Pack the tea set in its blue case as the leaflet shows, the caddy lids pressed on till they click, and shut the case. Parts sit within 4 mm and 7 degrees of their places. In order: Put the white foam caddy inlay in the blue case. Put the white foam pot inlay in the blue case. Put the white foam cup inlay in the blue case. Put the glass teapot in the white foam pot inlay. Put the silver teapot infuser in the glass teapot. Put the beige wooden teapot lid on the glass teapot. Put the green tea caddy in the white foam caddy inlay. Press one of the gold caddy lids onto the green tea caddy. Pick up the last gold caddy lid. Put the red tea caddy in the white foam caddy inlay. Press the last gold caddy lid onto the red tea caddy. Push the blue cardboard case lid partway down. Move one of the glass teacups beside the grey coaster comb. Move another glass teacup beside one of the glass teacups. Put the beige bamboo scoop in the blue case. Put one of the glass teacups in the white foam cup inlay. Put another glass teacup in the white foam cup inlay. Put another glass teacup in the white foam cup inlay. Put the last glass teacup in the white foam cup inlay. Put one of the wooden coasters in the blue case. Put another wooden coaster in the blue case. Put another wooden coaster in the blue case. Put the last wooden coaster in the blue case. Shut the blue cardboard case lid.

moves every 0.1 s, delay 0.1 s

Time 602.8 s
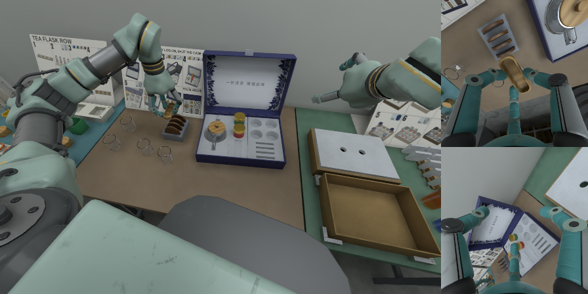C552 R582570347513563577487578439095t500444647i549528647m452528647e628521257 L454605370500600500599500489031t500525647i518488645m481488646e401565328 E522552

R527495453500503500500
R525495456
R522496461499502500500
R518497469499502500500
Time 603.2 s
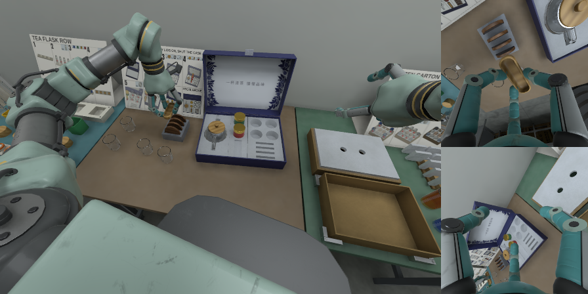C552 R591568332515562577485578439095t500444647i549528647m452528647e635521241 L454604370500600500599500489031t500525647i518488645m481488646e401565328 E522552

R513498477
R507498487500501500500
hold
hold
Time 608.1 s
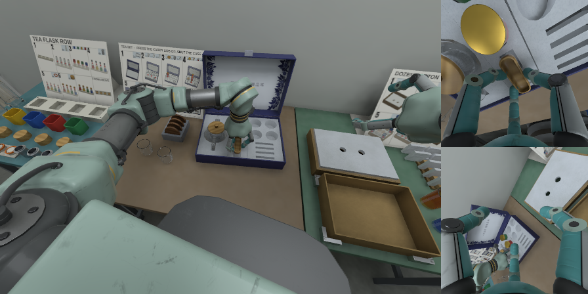C552 R596569323516563576484578439095t500444647i549528647m452528647e638524232 L517635353501600503599499489031t500525647i518488645m480488646e447578341 E522552

L500503499
L500503499
L500504499
L499503499
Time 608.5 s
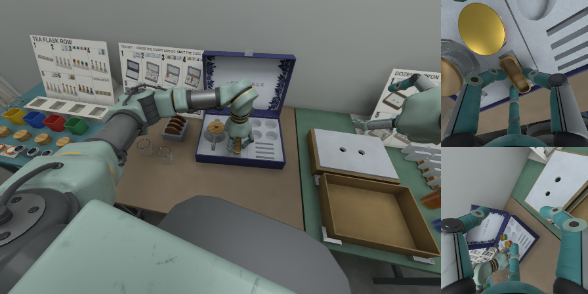C552 R596569323516563576484578439095t500444647i549528647m452528647e638524232 L518636353501600502599499490031t500525647i518488645m480488646e447579341 E522552

L499503499
L499503500
L499503500
L499503499
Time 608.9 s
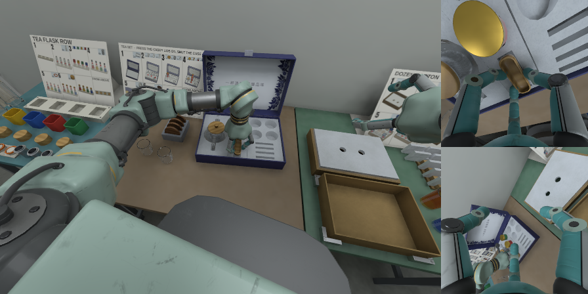C552 R596569323516563576484578439095t500444647i549528647m452528647e638524232 L518637353501600503599499490031t500525647i518488645m480488646e447580341 E522552

L499502499
L499499499
hold
hold
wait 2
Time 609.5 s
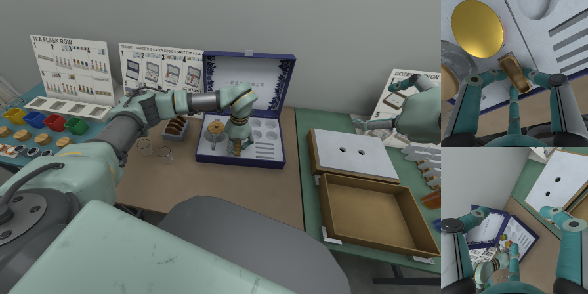C552 R596569323516563576484578439095t500444647i549528647m452528647e638524232 L518638353501600502599499490031t500525647i518488645m480488646e447580340 E522552

hold
Lt500494498i501503500m499503500
Lt500499500i500501500m500501500
Lt500501500i501500500m499500500
Lt500503500i502499500m498499500
Lt500504500i504499500m496498500
Lt500505500i506498500m494497500
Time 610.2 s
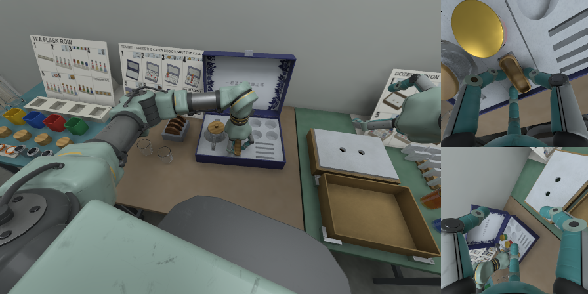C552 R596569323516563576484578439095t500444647i549528647m452528647e638524232 L518638353501600503599499490034t500527647i519487645m480487646e447580341 E522552

Lt500505500i506498501
Lt500505500i505498501m495498501
hold
Lt500501500i502499501m496499501
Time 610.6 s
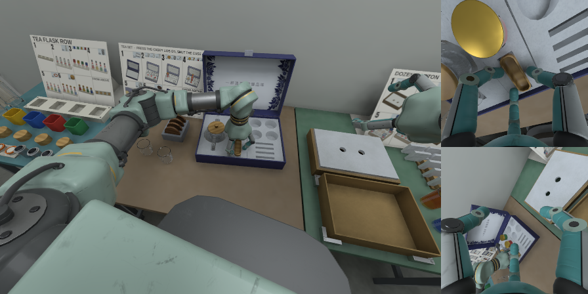C552 R596569323516563576484578439095t500444647i549528647m452528647e638524232 L518638353501600503599499490045t500533647i525485646m475484646e447580340 E522552

Lt500499499
Li501500500m496499501
Lt500498500m496499501
Li501500500
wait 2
L498488499t500502500i502499500m495498501
L498475499t500509500i508496500m488494501
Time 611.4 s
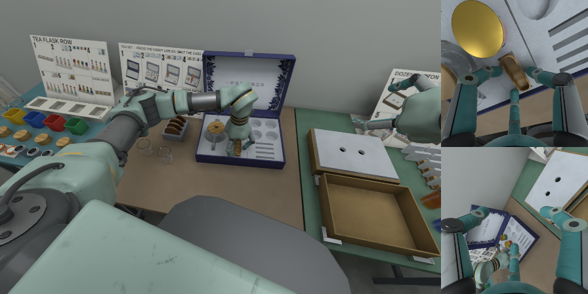C552 R596569323516563576484578439095t500444647i549528647m452528647e638524232 L518638353501600502599500490048t500532647i528484647m472484646e448580341 E522552

L498459499t500509500m491495500
L498450498m496497500
L493445497500498500500m501500500
L486447497500496499500
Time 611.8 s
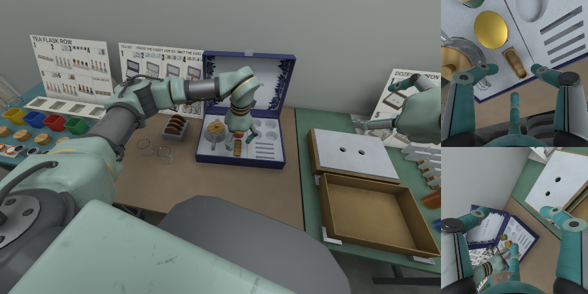C552 R596569323516563576484578439095t500444647i549528647m452528647e638524232 L517625353501600503599499490067t500541647i535480647m463479647e447573342 E522552

L471459496500492498500
L457473495500488497500e458493495
L447484495501485497500
L443490495501484496500
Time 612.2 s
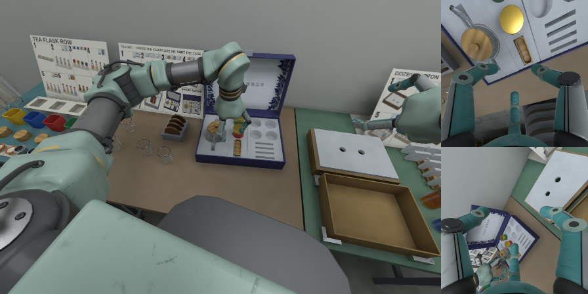C552 R596569323516563576484578439095t500444647i549528647m452528647e638524232 L507612352503600503600497500066t500541647i535480647m464480647e439565343 E522552

L442492495501483496500
L442494494501483496500
L442494494501483496500
L443494494501484497500
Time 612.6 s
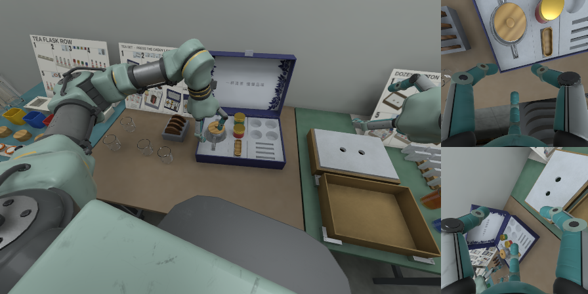C552 R596569323516563576484578439095t500444647i549528647m452528647e639524232 L489610351507600506598492519066t500541647i535480647m464480647e419566337 E522552

L443493494501484497500
L443492494501484496500
L442493494501483496500
L443493494501484496500
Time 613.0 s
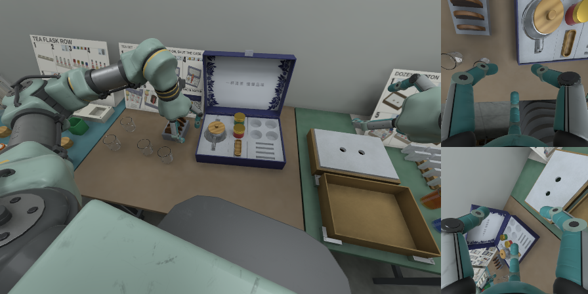C552 R596569323516563576484578439095t500444647i549528647m452528647e639524232 L470608349510599509592487537066t500541647i535480647m464480647e400565327 E522552

L447493495501485497500
L453493495501487497500
L463494496501489498500
L473496497501492498500
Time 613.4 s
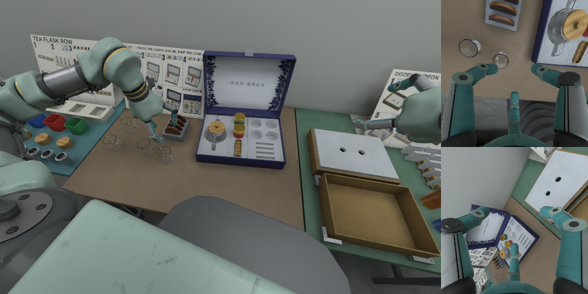C552 R596569324516563576484578439095t500444647i549528647m452528647e639524232 L452606348513598512584483552066t500541647i535480647m464480647e384561313 E522552

L484497498
hold
L498498499500499500500
hold
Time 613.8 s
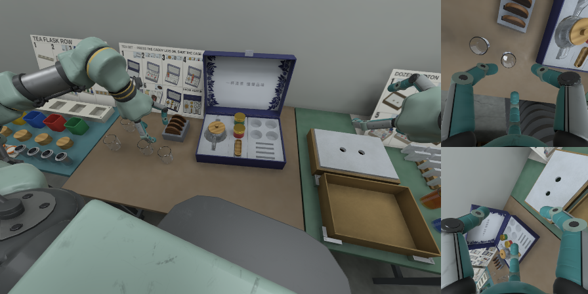C552 R596569324516563576484578439095t500444647i549528647m452528647e639524232 L447605348513598513581481556066t500541647i535480647m464480647e378558306 E522552

hold
hold
hold
L501499498
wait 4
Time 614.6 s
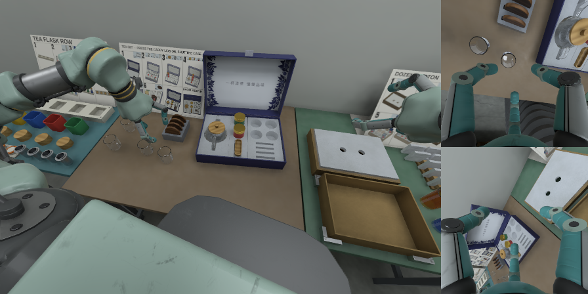C552 R596569324516563576484578439095t500444647i549528647m452528647e639524232 L447605348513598513580481557066t500541647i535480647m464480647e378558306 E522552

R500503499e500505501 L500503498e502508503
R500511499e500513501 L500511499e502516503
R500521499e500522501 L500521498e502525503
R500528499e500529502 L500528499e502530502
R500533499e501533502 L500533499e501532501
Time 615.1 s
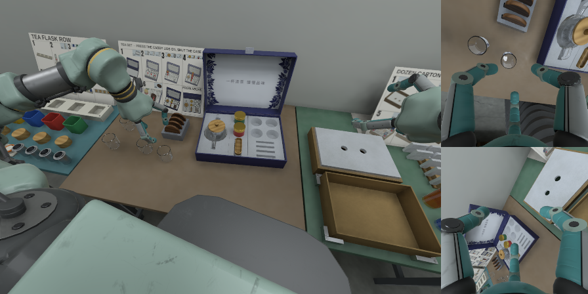C552 R596569324516563576484578439095t500444647i549528647m452528647e639524233 L447606348513598513580482557066t500541647i535480647m464480647e378558306 E522552

R500533498e501533502 L500533499e501531501
R500530498e501530501 L500529499e501530502
R500527498e500528501 L500526499e502529502
R500524498e500527501 L500523499e502528502
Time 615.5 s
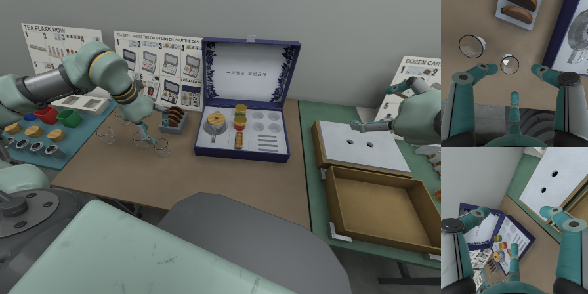C552 R596570324516563576484578439095t500444647i549528647m452528647e639525233 L447607348513598513580482557066t500541647i535480647m464480647e378559306 E522552

R500519499e499524500 L500519499e502526503
R500511499 L500511499
hold
hold
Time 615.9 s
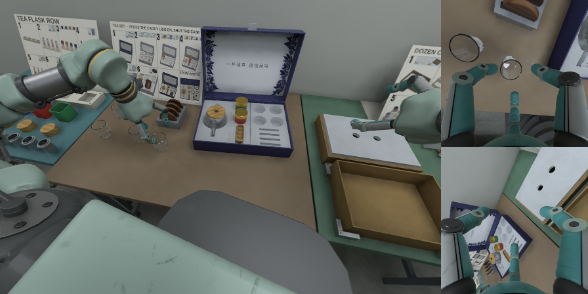C552 R596569324516563576484578439095t500444647i549528647m452528647e639524233 L447606348513598513580481557066t500541647i535480647m464480647e378558306 E522552

hold
hold
hold
L500503499
L500508499
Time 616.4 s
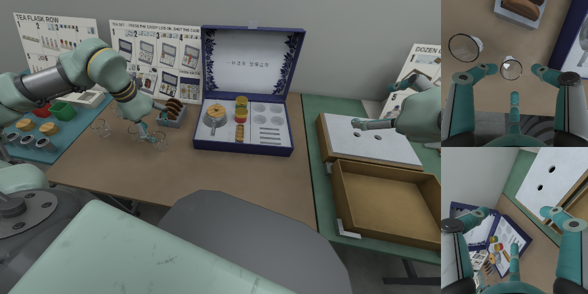C552 R596569324516563576484578439095t500444647i549528647m452528647e639524233 L447606348513598513580481557066t500541647i535480647m464480647e378558306 E522552

L500513499
L500517499
L500518499
L500519499
